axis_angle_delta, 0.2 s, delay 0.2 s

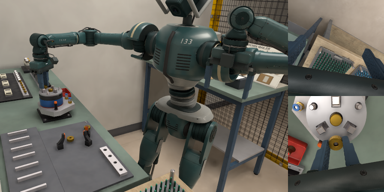R 425 -502 136, 0 0 -100, 90 44 0, 25. L 253 291 302, 0 0 -100, 0 100 0, 110. Base. Camera 933 519 536, -72 -58 -38, -64 76 6

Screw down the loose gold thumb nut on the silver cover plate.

right position: 0.0 0.1 0.0; rotation: 0.00 0.00 -1.00 50.9; gripper: 0.0
left position: 0.0 0.0 0.0
base: 0.0 0.0 0.0
